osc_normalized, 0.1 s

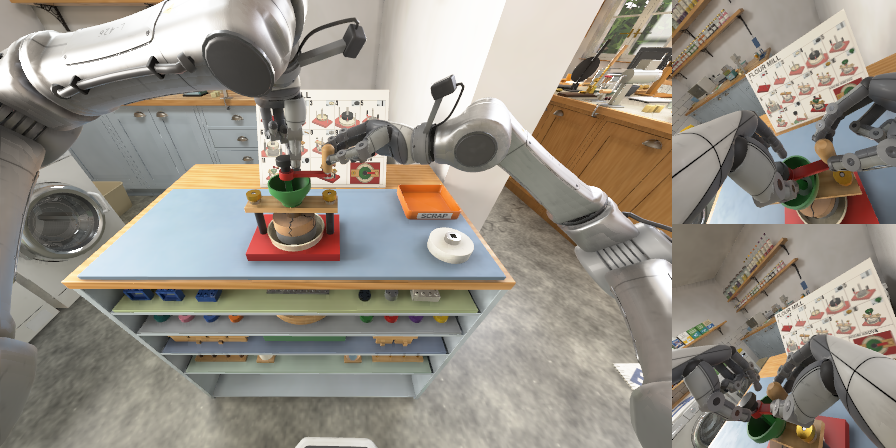R 548 14 221, -14 93 -34, 99 15 0, 17, tips 15 31 134, 26 65 135, 7 63 135, -11 47 60. L 534 85 222, 1 -1 -100, -94 -34 0, 21, tips 14 -25 134, 16 -77 135, 6 -46 80, -11 -44 71. Camera 141 1 385, 77 1 -63, 2 -100 0

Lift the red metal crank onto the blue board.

[0.000, 0.000, 0.000, 0.000, 0.000, 0.000, 0.94, 0.000, 0.000, 0.000, 0.000, 0.000, 0.000, 0.000, 0.000, 0.000, 0.000, 0.000, 0.000, 0.001, 0.005, 0.001, 0.000, 0.001, -0.007, 0.60, 0.000, 0.000, 0.000, 0.000, 0.000, 0.000, 0.000, 0.000, 0.000, 0.000, 0.000, 0.000]
